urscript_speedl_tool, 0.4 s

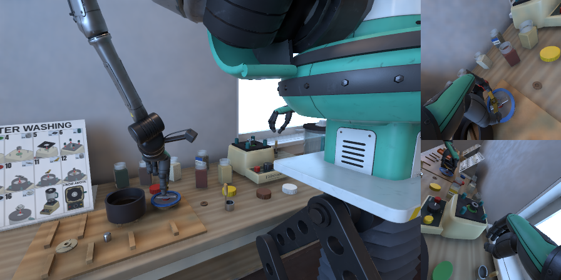R 305 193 942, -26 96 2, -96 -26 6, 10, tips 15 35 124, 21 59 125, 4 60 125, -12 60 122, -27 62 109. L -145 277 570, 0 100 0, 10 0 -100, 34, tips 15 -12 124, 15 -79 125, 6 -44 65, -10 -41 58, -22 -41 53. Base. Camera 343, -1 24 97, 100 3 0

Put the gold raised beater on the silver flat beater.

speedl(in_tool([0.000, 0.000, 0.000, 0.00, 0.00, 0.00]), a=5) # right
rq_move(229) # right
set_thumb([0.000, 0.000, 0.000]) # right
set_index([0.000, 0.000, 0.000]) # right
set_middle([0.000, 0.000, 0.000]) # right
set_ring([0.000, 0.000, 0.000]) # right
set_little([0.000, 0.000, 0.000]) # right
speedl(in_tool([-0.003, -0.005, 0.003, 0.00, 0.00, 0.00]), a=5) # left
rq_move(203) # left
set_thumb([0.000, 0.000, 0.000]) # left
set_index([0.000, 0.000, 0.000]) # left
set_middle([0.000, 0.000, 0.000]) # left
set_ring([0.000, 0.000, 0.000]) # left
set_little([0.000, 0.000, 0.000]) # left
set_base([0.000, 0.000, 0.000])
